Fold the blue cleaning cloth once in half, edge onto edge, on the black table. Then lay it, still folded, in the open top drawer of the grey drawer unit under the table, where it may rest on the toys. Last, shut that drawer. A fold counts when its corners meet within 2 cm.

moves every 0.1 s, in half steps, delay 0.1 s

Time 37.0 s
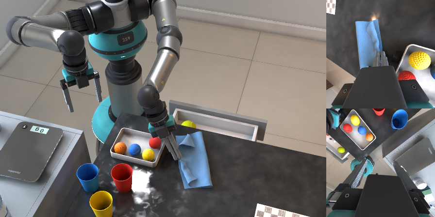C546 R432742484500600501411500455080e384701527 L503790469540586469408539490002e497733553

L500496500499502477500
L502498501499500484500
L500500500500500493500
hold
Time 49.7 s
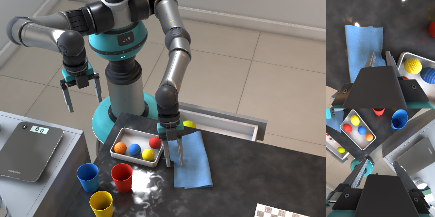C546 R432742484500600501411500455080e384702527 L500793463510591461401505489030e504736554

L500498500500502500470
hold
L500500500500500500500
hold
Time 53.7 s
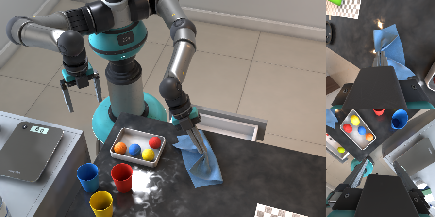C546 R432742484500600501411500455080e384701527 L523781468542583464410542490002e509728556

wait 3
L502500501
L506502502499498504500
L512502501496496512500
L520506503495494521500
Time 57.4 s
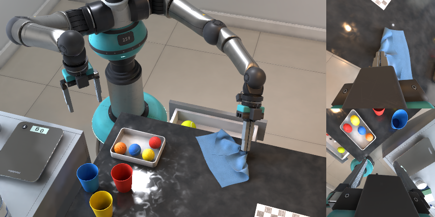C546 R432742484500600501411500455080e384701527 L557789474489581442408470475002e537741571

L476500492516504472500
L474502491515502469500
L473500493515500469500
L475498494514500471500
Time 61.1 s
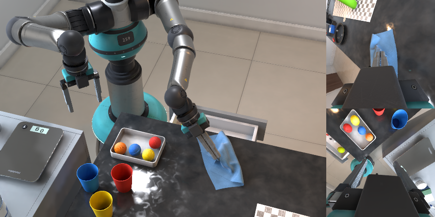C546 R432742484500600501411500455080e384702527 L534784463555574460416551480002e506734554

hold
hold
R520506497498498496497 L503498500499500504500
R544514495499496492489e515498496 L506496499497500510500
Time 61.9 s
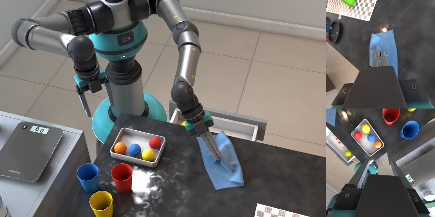C546 R446747482510599500413509451061e389703524 L535782463545578457411539478002e513731556

R607534489496490475500 L514486501491500533500
R608534487496490475491e546518481 L514484501489500532500
R608534487496490475500e549520484 L516486502489500532500
R608534487496490475492e552528483 L516484502489500532500
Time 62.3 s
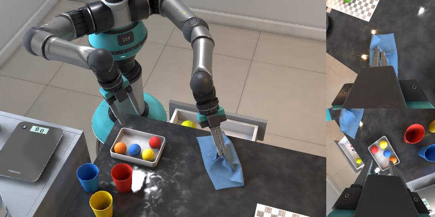C546 R469755479528596499420523445045e399707519 L538779464526584451404515476002e521730560

R607532486496490475500e552534483 L514486501490500530500
R608532487497490473491e552538486 L513486499490500527500
R599532490497490473500 L510490500492500521500
R588532492496490475500 L507494500497500515500
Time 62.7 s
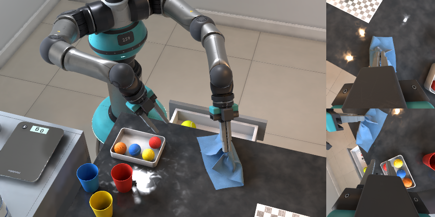C546 R492762476545589499430535438028e411714516 L542776464507583445403492476002e527731563

R572532493496494482500
R558536495499496492500 L500498500
R548540498
R544544500
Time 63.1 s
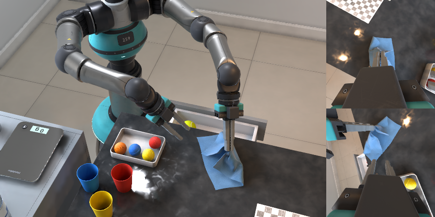C546 R508769475556583501438542434028e421722515 L542775464501583444404485476002e527732563

R542546503
R539548504
R533544502 L500500500499500502500
R526536502
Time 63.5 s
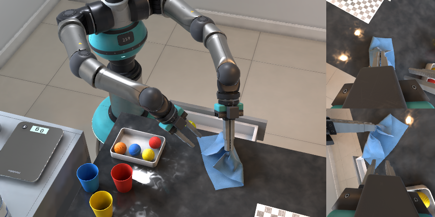C546 R517780475556583501438542434028e431729516 L542775464501583444404485476002e527732563

R514520501
hold
hold
hold
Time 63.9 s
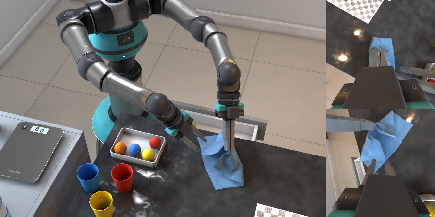C546 R521785475556583501438542434028e435732517 L542775464501582443404484476002e527732563

R506502495496504499500
R513504489493506500497
R518508486489508502500
R520512483486508502500
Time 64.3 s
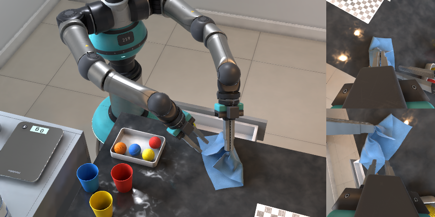C546 R523785474556583496436540434025e435732517 L542775464501582443404484476002e527732563

R521514485490506500500
R519518491
R516518495
R516516499
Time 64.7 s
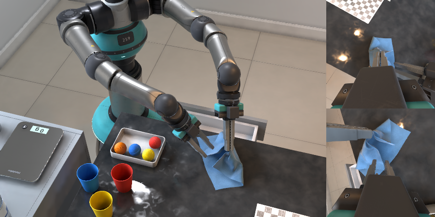C546 R527788471555583489434536434025e440734519 L542775464501582443404484476002e527732563

R510512500
hold
hold
R500500500500500500489
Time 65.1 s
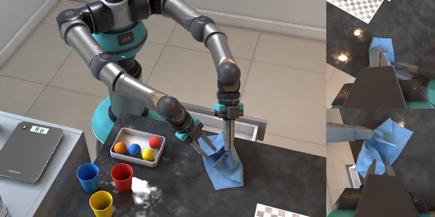C546 R529790471555583489434536434025e444736521 L542775464501582443404484476002e527732563

hold
hold
hold
R500500500500500500493
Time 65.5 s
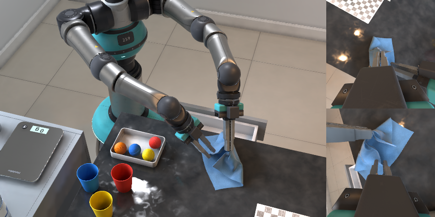C546 R529790471555583489434536434014e444736521 L542775464501582443404484476002e527732563

R500502500500500500493
R500504500
R500504500500502500495
hold
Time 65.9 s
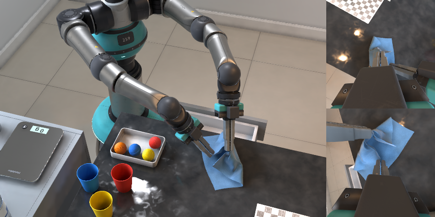C546 R529791471555583489434536434000e444736521 L542775464501582443404484476002e527732563

hold
hold
R498494499504502495508
R496490499509504491519
R493484500517508487500
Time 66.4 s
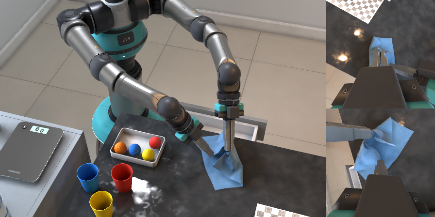C546 R529791471556582489433537436000e443736520 L543775464501582443404484476002e527732563

R493482500523510482528
R496486499525512479500
R500492497527514477532
R505498496527512477500
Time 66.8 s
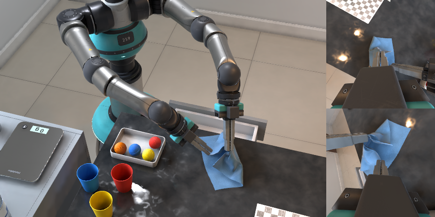C546 R527787471566575496435554447006e438738518 L542775464501582443404484476002e527732563

R505500494525512479519
R505502496519510484500
R502502497513506489500
R501500498506502495500
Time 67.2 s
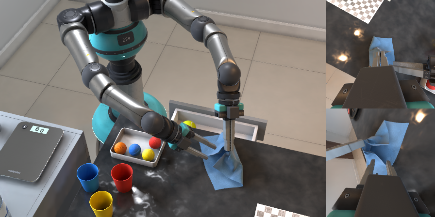C546 R528787470576565503440572464034e436743517 L542775464501582443404484476002e527732563

hold
hold
hold
hold
R511498498498504499507
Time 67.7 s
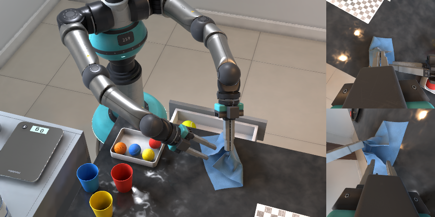C546 R528787470578563504442574467034e437744517 L542775464501582443404484476002e527732563

R521498498497508498508
R524498500497508498500
R522498501497506498500
R522500504497504498500
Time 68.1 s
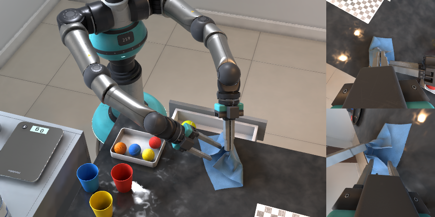C546 R532787469579562499441574468042e438744518 L542775464501582443404484476002e527732563

R521500505497504498500
R513502502
R504500501500500500490
R498504499500500500490
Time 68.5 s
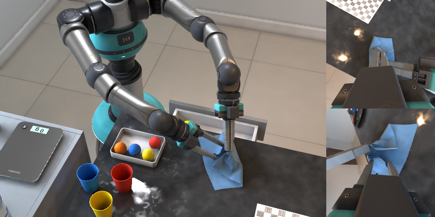C546 R536787470579561496441574468042e440744519 L542775464501582443404484476002e527732563

R495506496500500500490
R492510494500500500490
R492508497500500500490
R492508497500500500490
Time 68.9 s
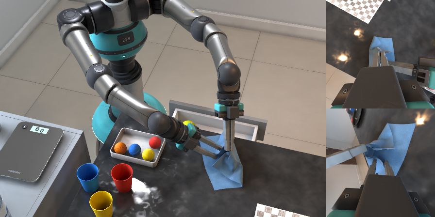C546 R535789469579561496441574468022e440745519 L542775464501582443404484476002e527732563

R495508496500500500490
R497504498500500500493
R498502499500500500494
R498500499
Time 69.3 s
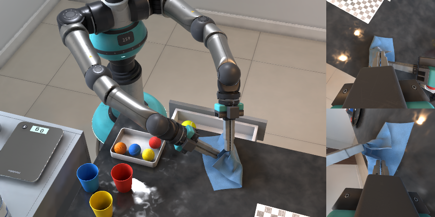C546 R534789469579561496441574468002e439745518 L542775464501582443404484476002e527732563

hold
hold
hold
hold
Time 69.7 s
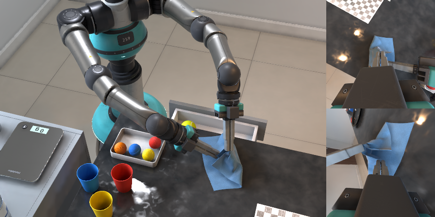C546 R534790469579561496441574468002e438745518 L542775464501582443404484476002e527732563

hold
hold
R498494503503502502500 L497500500
R495486506506502505500 L496500499
R495480511509502504500 L493500500503500500500
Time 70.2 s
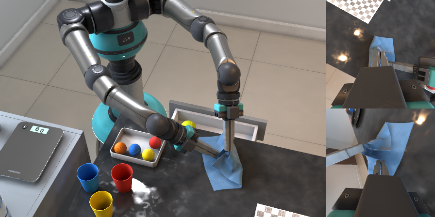C546 R534789469579561496441574469002e438745518 L542775464501582443404484476002e527732563

R494480515511504505500 L490502500
R490484517512504507500 L487504501
R490488520513504509500e486472495 L490504503502500501500
R489496519509510509500 L488506503504500501500
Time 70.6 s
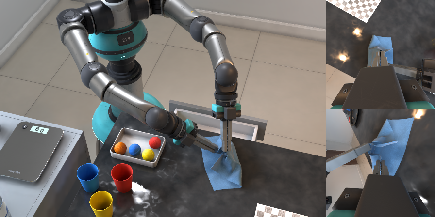C546 R532785472576565499437574477002e436741517 L540776464501583444404485476002e527732563

R486498519502516504500 L485508504506502502500
R483506517500518503500 L486510505506502502500
R483508517500516503500 L488508506504502501500
R483510517500514503500 L488508506504502501500
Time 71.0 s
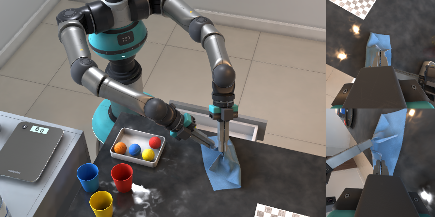C546 R529785476573568493432572486002e428734514 L538777465500585448404485476002e525732562

R485510514500510503500 L491506506504500501500
R491506509 L493504502
R498504503500502500500
hold
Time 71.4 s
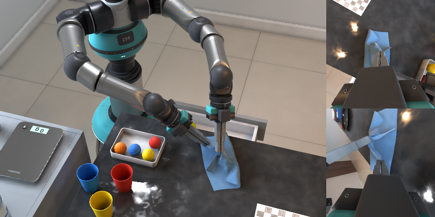C546 R526787479571569488430571491002e425729514 L536779466499586450404485476002e525732562

R500500500
L500500500
hold
R500502500 L497504500500494507500
R502506501 L497506500500486517500
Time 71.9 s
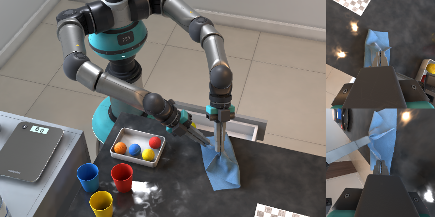C546 R526787479571569488430571491002e424729514 L535779466499586450404485475002e525732562

R503508502 L497510500498482523500
R504510505 L496510499497478528500
R504510505 L497512498499476529500
R502510504 L497510498499476529500
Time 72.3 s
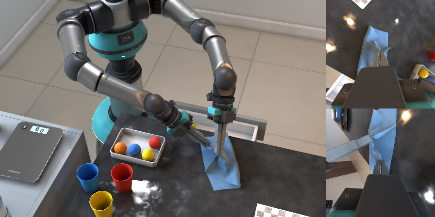C546 R527789480571569488430571491002e425729514 L535781466491585448413468462002e527734563

R503508502 L496510499498480526500
R503506502500500500515 L497508500497484520500
R505502504 L498504499499492512500
R506496502 L500500500
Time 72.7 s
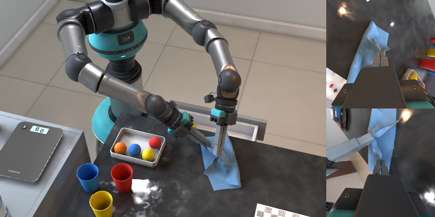C546 R527790480571569488430571491002e426730514 L534783465484582445426453451002e528737564

R507492500
R503492500
R488494499
R471492496
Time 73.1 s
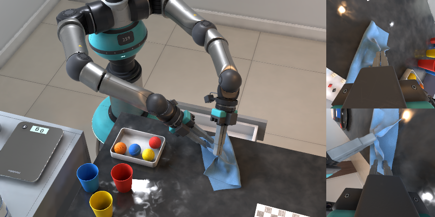C546 R528789480571569488430571491017e426730514 L534783465484582445426453451002e528737564

R462484497e465476497
R460474500
R455452504
R448432507500500503505 L500498500500498500500
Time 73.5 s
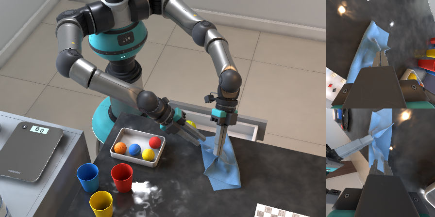C546 R520784480571569488430571491017e419725514 L534783465484582446426453451002e528737564

R441432506499498509500 L500500500502492501500
R432444505497496515515 L501500498502486504500
R416458500497494525500 L498500496502480507500
R401464500494490532513e456456520 L500500497504472508500e502488501
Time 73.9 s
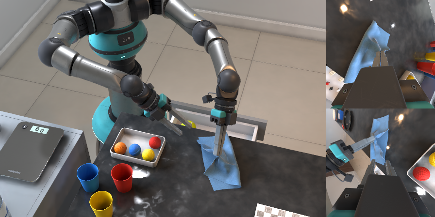C546 R506771481566574487425565489034e407715516 L534783465486583445431452445002e529737564

R394464499493490537500 L501500498506468509500
R391466497493490537513 L500498500505468511500
R389466496493490537500 L500500497505466511500
R388464497494490538513 L500500497506466509500
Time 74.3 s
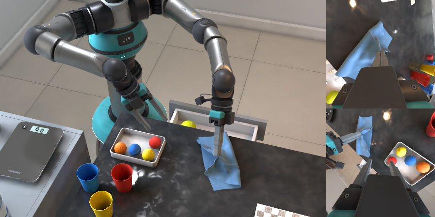C546 R483763481546588487412543480055e398706520 L534782465493584446450450429002e529735564

R391464497494490538500e472468524 L498500499506466509500
R389464496493490537512e471474523 L501500498505466511500
R392462495494492535500e471484519 L498500499505466511500
R398466494495492534506e472498512 L498502499506468509500
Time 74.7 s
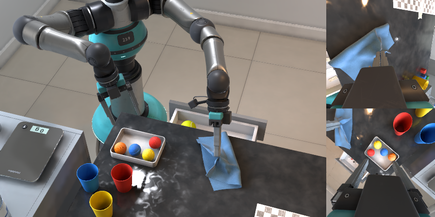C546 R459755481522596486406518472076e390700525 L534783464500586448473450417002e526733563

R421472497496494526500e480500507 L498500499505476506500
R445480497496496519500 L500500500504484505500
R471490499 L500500500
R491498499499498504500
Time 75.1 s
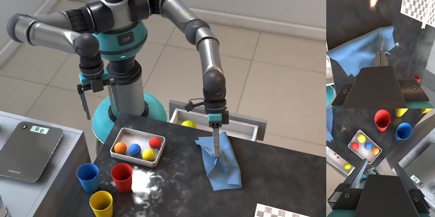C546 R444749481507598483405501468080e385700528 L534782464505587451490452413002e522733560

L498500499500500500500
L500500500
hold
R500500500
R510504500501502498497 L500500500499500502500
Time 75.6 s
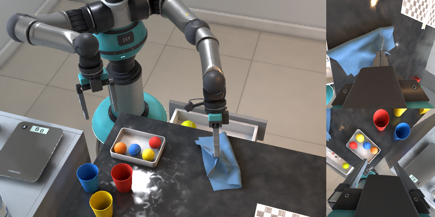C546 R444749480506598483405500467080e385700528 L533782464505587451490452413002e522733560

R529510501503502492500 L500500500498500506500
R556518501505502484492 L502502501497500510500
R582528500505502476500 L502502501494502515500
R600534502507504470491 L501500498491502519500
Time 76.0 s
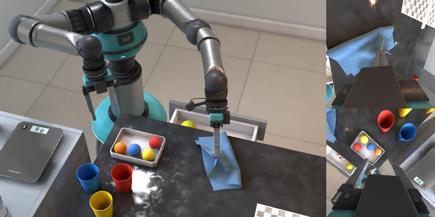C546 R450751481512598485405506469069e387701526 L534783464501587450492451413002e523733561

R608536502508504469500e535520479 L501500498490502520500
R609538500509504467491e538524478 L498500499490502520500
R612536500509504467500e539530477 L502500501490502520500
R610536501508504466491e539534477 L500500500490504520500
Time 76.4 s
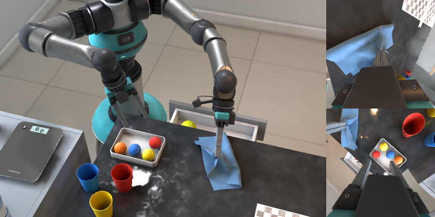C546 R472759481533594490408529473052e395705521 L534783464488582445498444417002e528736564

R612536503508504466500e541538478 L500500500490504520500
R609534500508504466491e543542479 L500500500493502517500
R610534499509506464500 L502500501496500512500
R593530498508506469496 L500498500498500506500
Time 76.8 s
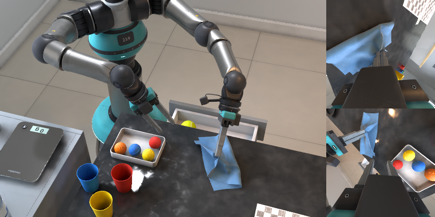C546 R496767481554584494417551478034e405713516 L534783464476576440504439421002e531739566

R570528499505504476500 L500500500
R548528498502502484500
R538536498
R532544496
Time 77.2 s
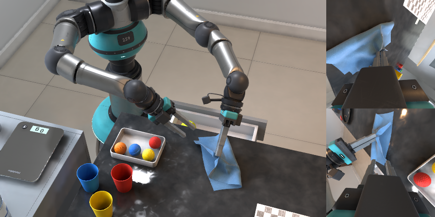C546 R512774480567574495427566483030e412722513 L534783464474575439506438421002e531740566

R527546497
R522544497
R520542497
R514530498
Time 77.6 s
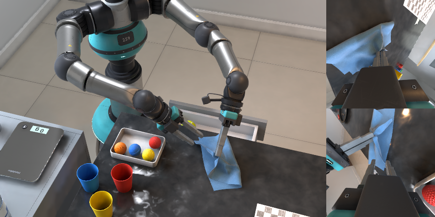C546 R518784480568573495427567483030e419729513 L534783464474575439506438421002e531740566

R506514499
hold
hold
R508502503
